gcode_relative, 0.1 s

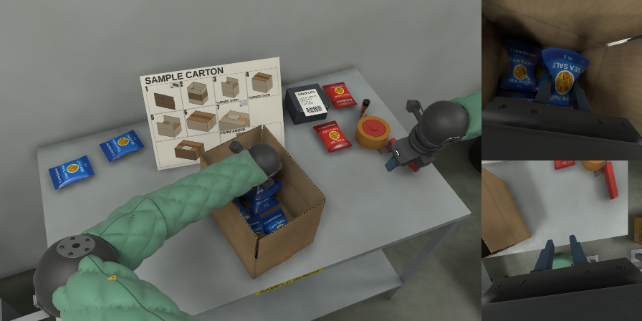R 661 -219 282, 26 0 -97, -1 -100 0, 31. L 843 62 126, 37 -17 -91, 14 -96 24, 34. Base. Camera 240 385 1110, 55 -25 -80, -39 -92 2

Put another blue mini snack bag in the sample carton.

T2 G91 G1 X2.0 Y-1.2 Z-13.2 A0.0 B0.0 C0.0 S33.0
